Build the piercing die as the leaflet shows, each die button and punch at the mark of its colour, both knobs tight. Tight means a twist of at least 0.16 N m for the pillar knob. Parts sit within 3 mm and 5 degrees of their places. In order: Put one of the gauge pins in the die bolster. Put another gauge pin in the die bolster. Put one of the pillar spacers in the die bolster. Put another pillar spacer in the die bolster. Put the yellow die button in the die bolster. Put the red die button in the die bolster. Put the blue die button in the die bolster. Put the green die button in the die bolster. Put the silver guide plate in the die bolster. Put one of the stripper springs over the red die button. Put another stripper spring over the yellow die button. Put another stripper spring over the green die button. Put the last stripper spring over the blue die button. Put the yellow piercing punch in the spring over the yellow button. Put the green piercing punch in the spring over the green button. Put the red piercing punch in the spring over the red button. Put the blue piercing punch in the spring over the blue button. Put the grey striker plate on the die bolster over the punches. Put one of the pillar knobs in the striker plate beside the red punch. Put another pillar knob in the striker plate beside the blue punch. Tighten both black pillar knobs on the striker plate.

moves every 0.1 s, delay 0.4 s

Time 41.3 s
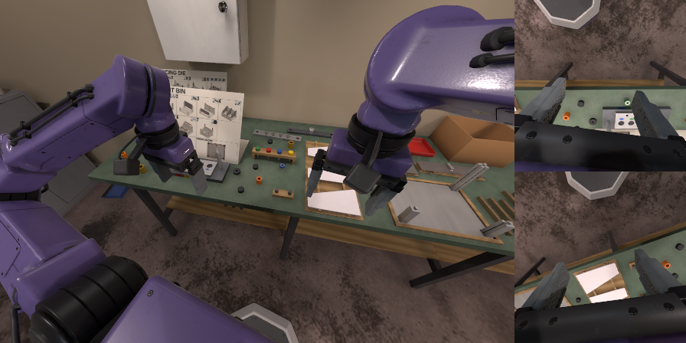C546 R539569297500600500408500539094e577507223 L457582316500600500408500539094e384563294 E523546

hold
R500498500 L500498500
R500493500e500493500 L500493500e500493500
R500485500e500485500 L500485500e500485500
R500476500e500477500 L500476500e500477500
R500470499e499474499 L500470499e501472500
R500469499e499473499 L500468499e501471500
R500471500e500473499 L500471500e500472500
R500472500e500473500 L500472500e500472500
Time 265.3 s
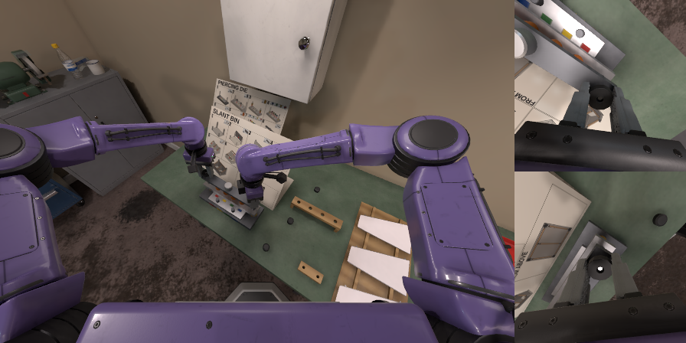C552 R496639324500600501511501401033e573555305 L450640354499600500403500523032e402551294 E500552

R499499499500563500500e486478492 L500499501501570499500e492517499
R499499499500563501500 L500499501500570499500
R499499499500563501500 L500499501500569499500e493518499
R499500499500563500500 L500499501500569499500
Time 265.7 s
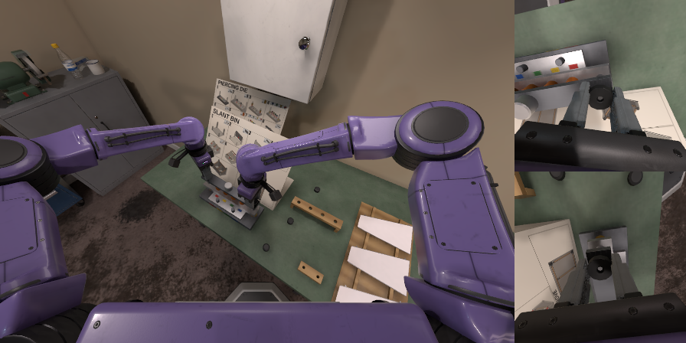C552 R497639324500600500441500419033e569548303 L449640354499600499451500587032e399557294 E500552

R499499499500563500500e480479487 L500499501500570499500
R499499499500563500500 L500499501500570500500
R499499499500563501500 L500499501500570500500e497513499
R499499499500564500500 L500499501500570500500
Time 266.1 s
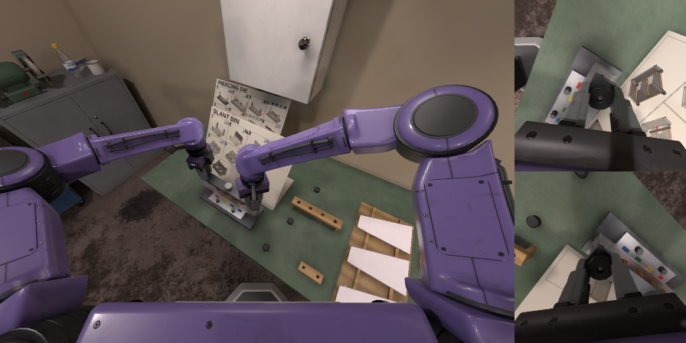C552 R497640324500600500402500481033e564540300 L449640354500600500530500595032e396563294 E500552

R499499499500564500500e476482483 L500499501500570500500e497515499
R499499499500563500500 L500499501500570500500
R499499499500563500500 L500499501500570500500
R499499499500563500500e475487482 L500499500500570500500e498513499
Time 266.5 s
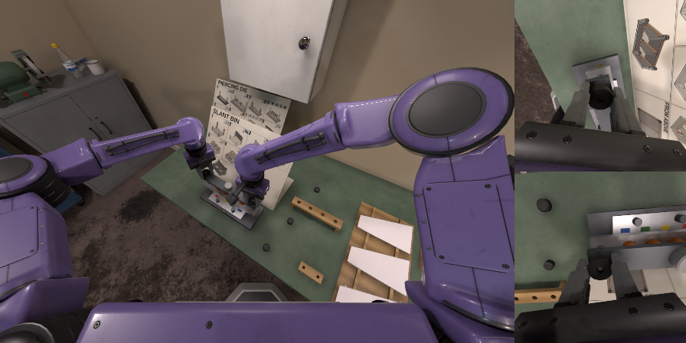C552 R497639324500600500415500553033e557533295 L449640355500600500590500543032e395567293 E500552

R499499499500563500500 L500499500500570499500
R499499499500559500500 L500498501500566499500
R499499499500541500500 L500498501500546500500
R499499499500521500500 L500498501500524500500
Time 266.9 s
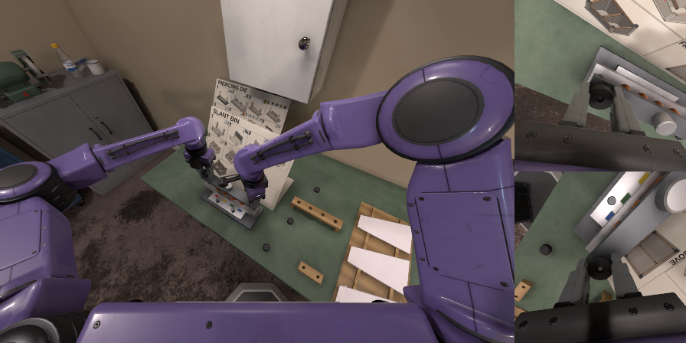C552 R497640324500600500474500597033e548528290 L449640355500600499593500463032e394572293 E500552

R499499499500507500500
L499498501500502499500
hold
hold
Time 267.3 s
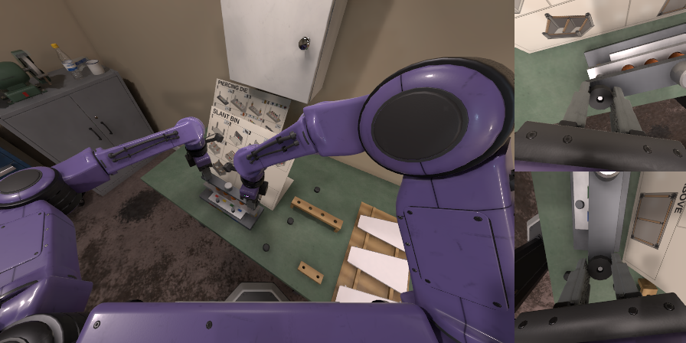C552 R497640324500600500535500594033e540525284 L450640355500600499548500412032e394575293 E500552

hold
R499499499500499500514 L499498501500499499514
R499499499500499500510 L499498501500499499511
hold
hold
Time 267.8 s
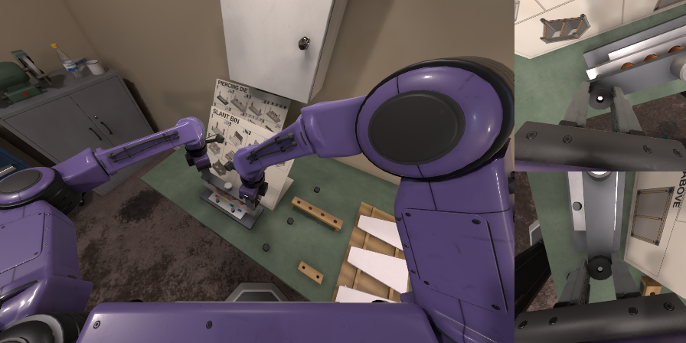C552 R497640324500600500539500592033e538524283 L450640355500600499544500410032e393576293 E500552

R501500500500489500500 L501500500500488500500e500500500
R501500500500469500500 L501500500500466500500
R500500500500450500500e522506515 L501500500500446500500e501493501
R500500500500440500500 L500500500500435500500
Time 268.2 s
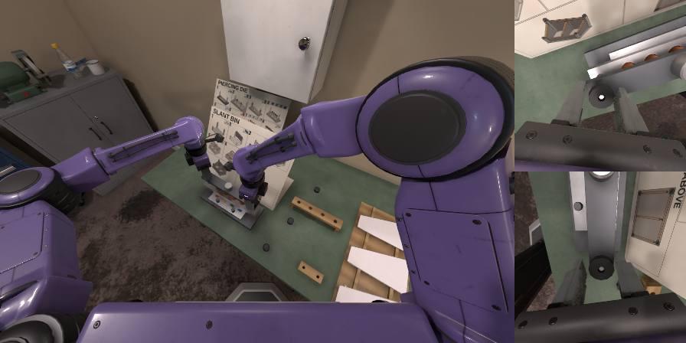C552 R497639324500600500538500592043e539524283 L450640355500600500545499411043e394576293 E500552

R500500501500438500500e528511520 L500500500500431501500e501490501
R500500500500438500500 L500500499500430501500
R500500500500437500500 L500500499500430500500
R500500500500437500500e526516517 L500500500500431500500e502488501
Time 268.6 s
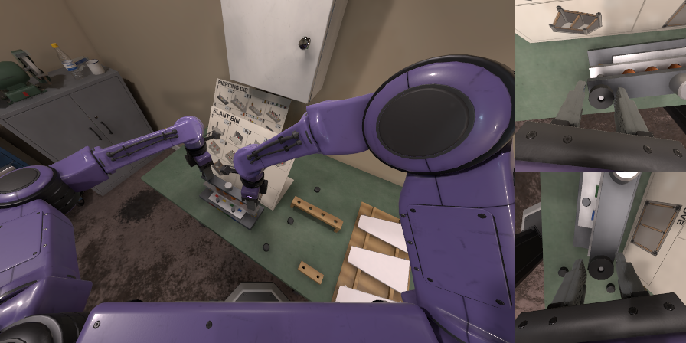C552 R497639324500600500510500599043e542525285 L450640355501600500570499429043e394574293 E500552

R500500500500437500500 L500500500500431500500
R500500500500438500500e526520516 L501499500500431500500e504489501
R501500500500438500500 L501499500500431500500
R501500500500438500500 L501500500500431500500
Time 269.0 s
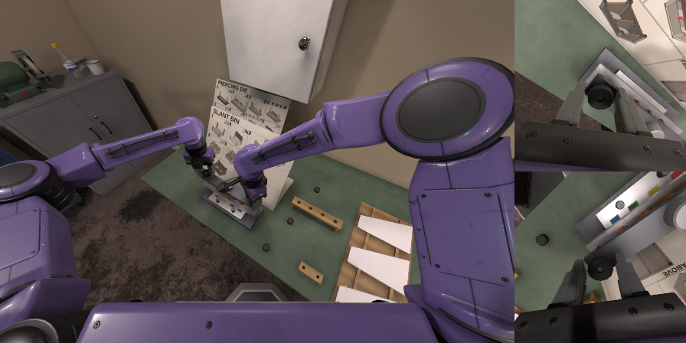C552 R497639324500600500440500580043e551529292 L449640355500600500600500503043e394570293 E500552

R500500500500437500500e521522513 L500500500500431500500e505487501
R500500500500437500500 L500499500500431500500
R500500501500437500500e519525512 L500499500499431500500e505488501
R500500501500438500500 L500500500499431500500
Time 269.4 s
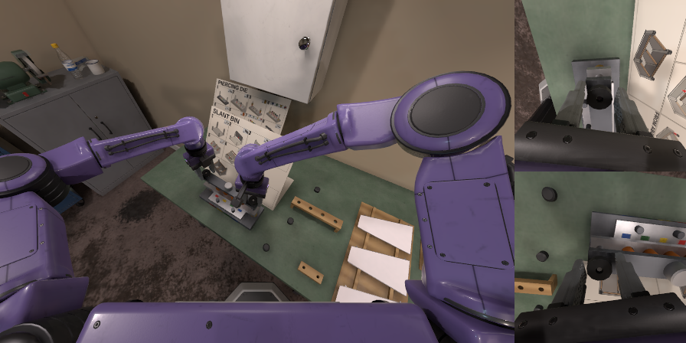C552 R497639324500600500402500518043e559535297 L449640355500600500566500575043e395566293 E500552

R500500500500438500500e516524509 L500500500500430500500
R500500500500437500500 L500500500500430500500
R500500499500437500500e513524507 L500499499500431500500e507485500
R500500499500437500500 L500499499500431500500
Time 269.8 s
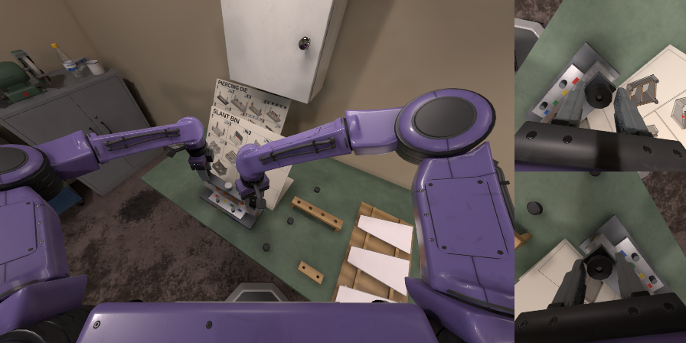C552 R497639324500600500416500446043e566543301 L449640354500600500490500600043e397561294 E500552

R500500499500437500500e511523505 L500500500500431500500e509485500
R500500500500437500500 L500500500500431500500
R500500500500437500500e509523504 L500500500500431500500e512483500
R500500501501438500500 L500499500500431500500
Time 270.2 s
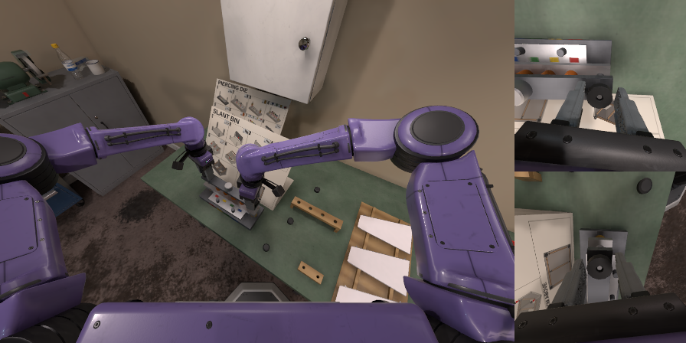C552 R496639324500600500475500403043e571551304 L450640354500600500420500560043e400555294 E500552

R500500500500438501500e508522503 L500499500500430500500e514482500
R500500500500437500500 L500499500500430500500
R500500500500437500500e505522502 L500500500500431500500
R501500500501437500500 L500500500500431500500
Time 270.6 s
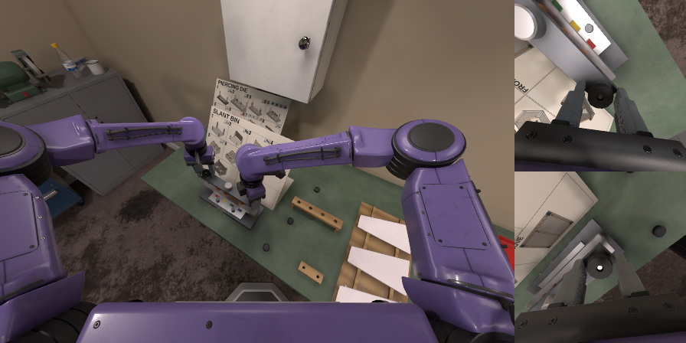C552 R496639324500600500548500412043e574558306 L450640354500600500401500483043e403549294 E500552

R501500500500448500500 L500500500500443500500e516486499
R500500499500468500500 L500499500500465500500
hold
R499500500
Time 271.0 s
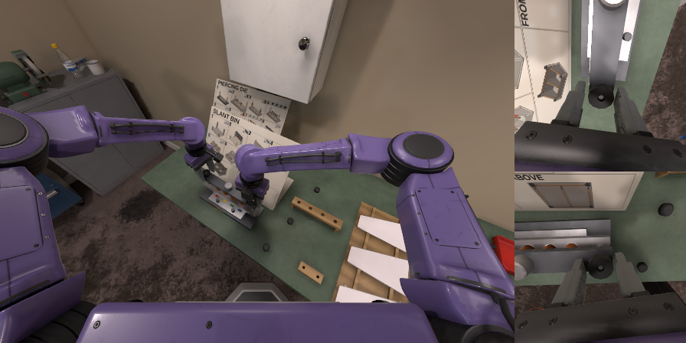C552 R496639324500600500595500468043e576566307 L450640355500600500446500416043e409543294 E500552

hold
L500500500500500500500
R501500500500500500460 L500500500500500500460
R501500500500500500460 L500500500500500500460
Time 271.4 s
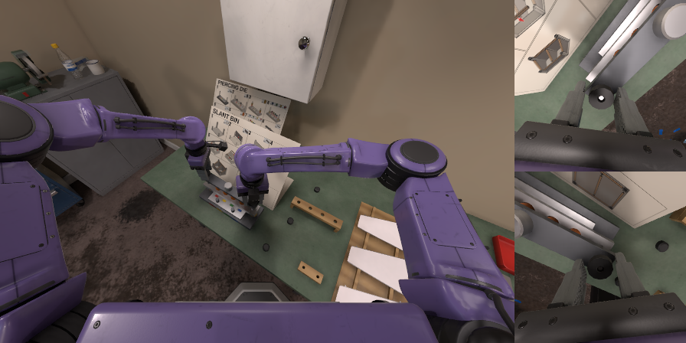C552 R497639324500600500599500513043e577570307 L450640355500600500494500400043e413539294 E500552

R500500500500500500460 L500500501500500500490
R499500500500500500490 L500500501500500500490
R499500500500504500490 L500500501501504500490
R499500500500521501490e499497500 L500500501501523500500
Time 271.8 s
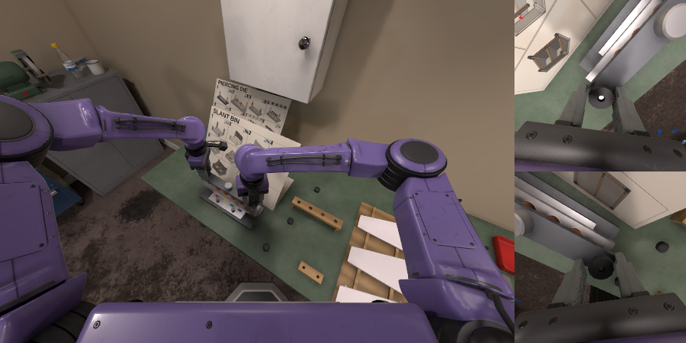C552 R497639324500600500599500514043e577570307 L450640355500600499494499400033e413539294 E500552

R499500500500541500500 L500500501500545500500
R499500500500556500500e497485499 L500500501500561500500e481517500
R499500500500561500500 L500500501500568499500
R499500500500563500500e495480498 L500500501500570499500
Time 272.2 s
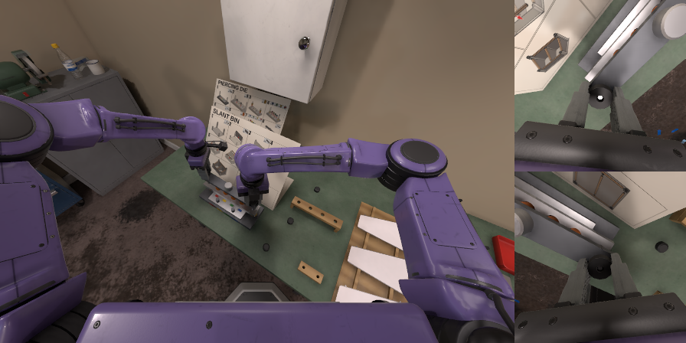C552 R497639324500600500599500513032e577569307 L450640355500600499494499400032e413539294 E500552

R500500500500563500500 L500500501500570499500
R500500500500563500500e494480497 L500500501500570499500e484520500
R500500500500563500500 L500500501500569499500
R500500500500563500500e492480496 L500500501500569499500e485521499
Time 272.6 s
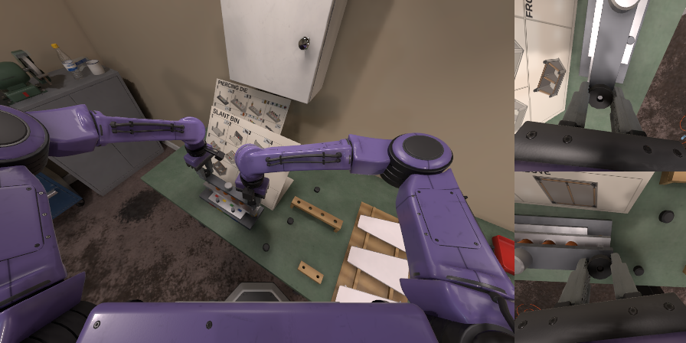C552 R497639324500600500591500459032e576565307 L450640355499600499438499421032e408544295 E500552

R500500499500563500500 L500500501500570499500
R500500499500563500500e490479495 L500500501500570499500e488520499
R500500499500563500500 L500500501500570499500
R500500499500563500500e488478493 L500500501500570499500e491518499
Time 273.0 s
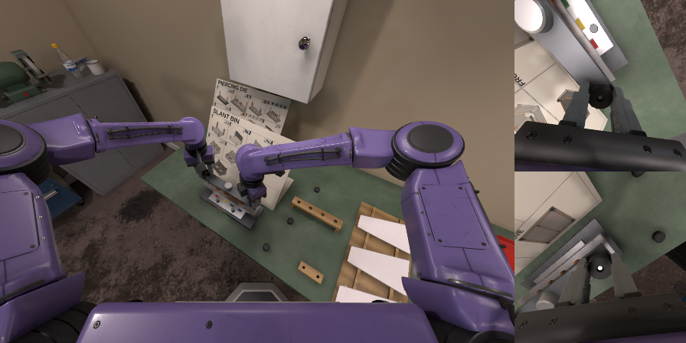C552 R497639324500600500539500408032e574558306 L450640354500600500400499492032e403550294 E500552

R500500499500563500500 L500500501500570499500
R500500499500563500500e485478492 L500500501500569499500e492518499
R499500499500563500500 L500500501500569499500
R499500499500563500500e482478490 L500499501500570499500
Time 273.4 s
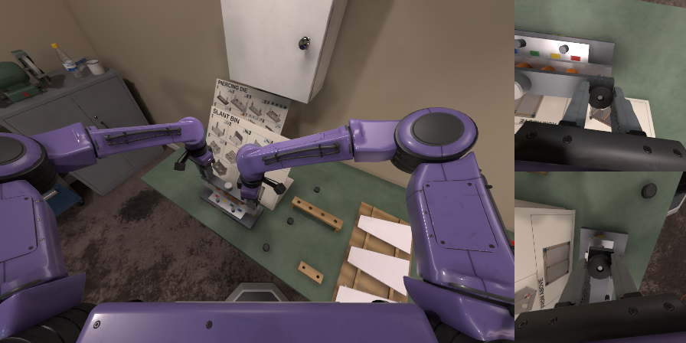C552 R496639324500600500466500406032e571550304 L450640354499600500426500568032e399556294 E500552

R499500499500563500500 L500499501500570499500
R499500499499563500500e480479487 L500499501500570499500e496516499
R499500499499563500500 L500499501500570500500
R499499499500563500500e478481486 L500499501500570500500
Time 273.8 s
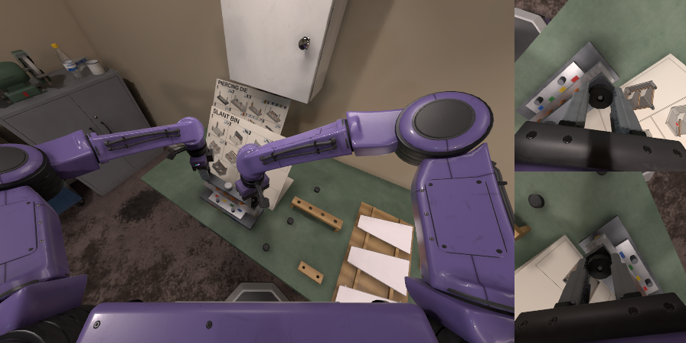C552 R497639324500600500411500454032e566542301 L449640354500600500499500600032e397562294 E500552

R499499499500563500500 L500499501500570500500e498513500
R499499499500563500500 L500499501500570500500
R499499499500563500500 L500499501500570500500e498513499
R499499499500563500500 L500499501500570500500
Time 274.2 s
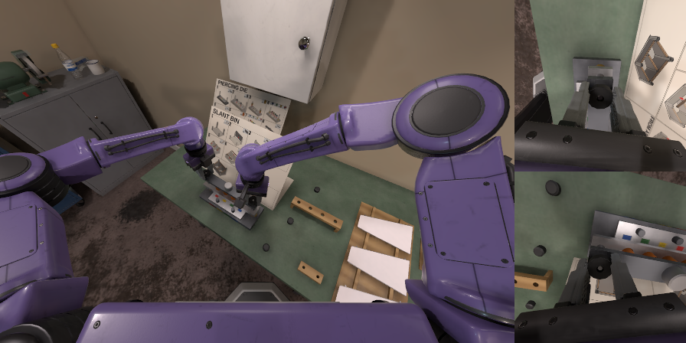C552 R497639324500600500404500527032e559535297 L449640354500600500573500568032e395567293 E500552

R499499499500563500500e474488483 L500499501500569500500e499514500
R499499499500563500500 L500499501500569500500
R499499499500559500500 L500499501500566500500
R499499500500542500500 L500499501500547500500
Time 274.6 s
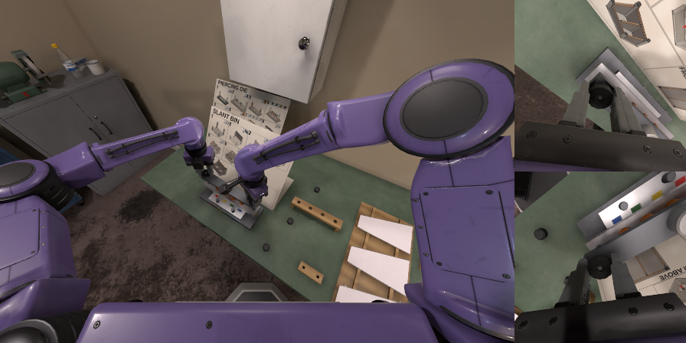C552 R497639324500600500448500586032e551529291 L449640355500600500600500493032e394571293 E500552

L500499501500525500500
Le499504499
R499499500
hold
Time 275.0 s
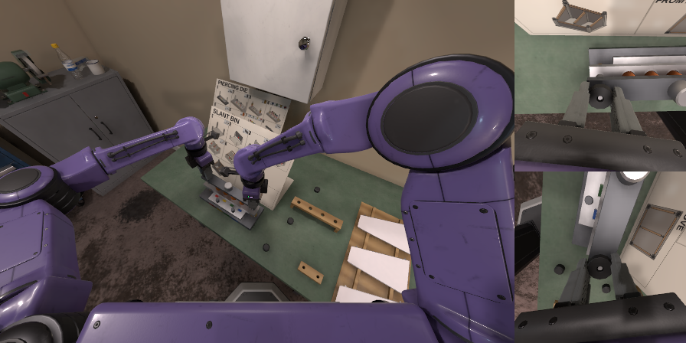C552 R497640324500600500520500598032e542525285 L450640355500600499563499423032e394575293 E500552

hold
R499499500500499501514 L500499501501500500514
R499499500500499501511 L500499501500500500511
hold
